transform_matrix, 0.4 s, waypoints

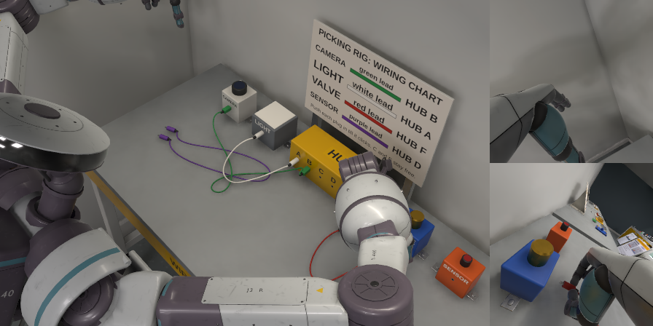R 718 -414 43, -1 0 -100, -8 -100 0, 0, tips 24 43 133, 27 71 135, 9 55 79. L 757 517 276, 1 0 -100, 0 -100 0, 119, tips 22 14 152, 30 -130 154, 6 -130 154. Base. Camera -36 -740 1209, 44 50 -74, 75 -66 0
right matrix: 0.997 -0.078 -0.008 0.718 -0.078 -0.997 0.000 -0.414 -0.008 0.000 -1.000 0.043; gripper: 0.000; thumb: 0.024 0.043 0.133; index: 0.027 0.071 0.135; middle: 0.009 0.055 0.079
left matrix: 1.000 -0.003 0.011 0.757 -0.003 -1.000 0.001 0.517 0.011 -0.001 -1.000 0.276; gripper: 0.119; thumb: 0.022 0.014 0.152; index: 0.030 -0.130 0.154; middle: 0.006 -0.130 0.154
base: 0.000 0.000 0.000

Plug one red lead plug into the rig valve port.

right matrix: 0.998 -0.060 0.009 0.742 -0.060 -0.998 0.003 -0.414 0.009 -0.003 -1.000 0.037; thumb: 0.025 0.050 0.130; index: 0.028 0.065 0.131; middle: 0.009 0.056 0.079
left matrix: 1.000 -0.009 0.009 0.756 -0.009 -1.000 -0.004 0.517 0.009 0.004 -1.000 0.275
